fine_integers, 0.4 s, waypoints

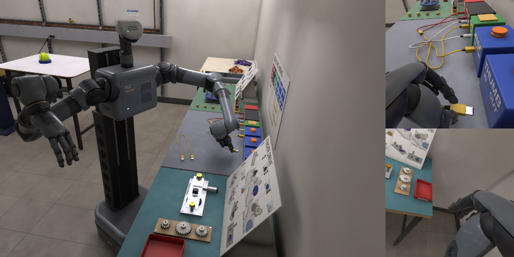R 370 -526 315, 0 0 -100, 100 0 0, 96, tips 17 -13 122, 29 106 123, 6 107 125, -18 107 121. L 559 255 48, 40 30 -86, 74 -66 11, 0, tips 14 -35 122, 24 -58 124, 6 -45 64, -14 -43 56. Base. Camera 1128 -827 789, -54 70 -46, 78 63 4
37023,-52578,31533,-22216,-22210,5,9600,1685,-1263,12196,2906,10596,12350,560,10688,12460,-1797,10679,12108,55942,25481,4761,-26626,-12357,-7732,0,1378,-3492,12228,2446,-5764,12422,560,-4504,6355,-1354,-4260,5646,0,0,0

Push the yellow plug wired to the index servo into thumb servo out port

36999,-52552,31552,-22214,-22213,1,9600,1683,-1258,12197,2905,10594,12351,560,10686,12460,-1797,10676,12109,57180,26086,4714,-26657,-12361,-7841,0,2164,-4505,11926,2346,-4664,12022,560,-4504,6255,-1354,-4360,5546,-1,0,-4
